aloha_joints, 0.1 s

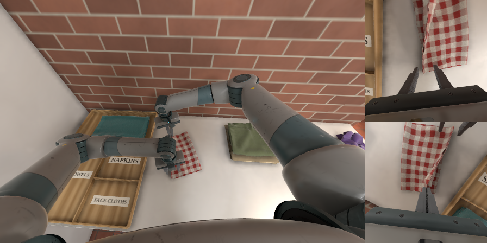R joints 79 8 -108 83 79 -73 -112, 590 12 894, 1 -7 -100, -19 98 -7, 3. L joints 55 21 -95 119 52 -89 107, 382 17 857, 0 -3 -100, 14 -99 3, 50. Torso joints 858. Base. Head -7 51. Camera 132 -8 1578, 63 -7 -78, -11 -99 0
[0.952, 0.364, -1.659, 2.071, 0.903, -1.558, 1.870, 0.39, 1.374, 0.143, -1.891, 1.449, 1.380, -1.272, -1.957, 0.02, 0.858, 0.000, 0.000, 0.000, -0.114, 0.884]

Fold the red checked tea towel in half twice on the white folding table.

[0.939, 0.372, -1.649, 2.067, 0.894, -1.553, 1.900, 0.35, 1.375, 0.147, -1.891, 1.451, 1.382, -1.274, -1.959, 0.05, 0.858, 0.000, 0.000, 0.000, -0.114, 0.884]
